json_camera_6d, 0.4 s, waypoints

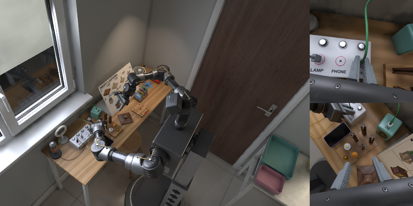R -292 33 1950, -50 71 50, -52 -71 48, 50. L -507 202 1946, -58 16 80, 63 -52 57, 9. Base. Camera 1744, 15 -64 -76
{"right": {"position": [-0.292, 0.033, 1.950], "rotation": [-0.696, 0.017, -0.718, -0.516, -0.707, 0.484], "gripper": 0.050}, "left": {"position": [-0.507, 0.202, 1.946], "rotation": [-0.505, -0.839, -0.202, 0.635, -0.520, 0.572], "gripper": 0.009}, "base": [0.000, 0.000, 0.000]}

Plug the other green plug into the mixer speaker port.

{"right": {"position": [-0.292, 0.033, 1.950], "rotation": [-0.697, 0.016, -0.717, -0.515, -0.707, 0.485], "gripper": 0.050}, "left": {"position": [-0.507, 0.205, 1.950], "rotation": [-0.507, -0.839, -0.199, 0.637, -0.520, 0.569], "gripper": 0.004}, "base": [0.000, 0.000, 0.000]}
